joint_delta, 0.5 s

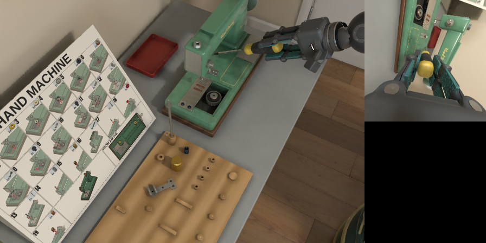R joints 149 3 23 130 50 48 57, 723 -118 175, 80 -20 -57, 56 -13 82, 28. Torso joints 530. Base. Camera 727 605 840, 17 -54 -82, -96 -29 -1

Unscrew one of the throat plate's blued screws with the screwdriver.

R565541522422943362095472 T501 B500500500
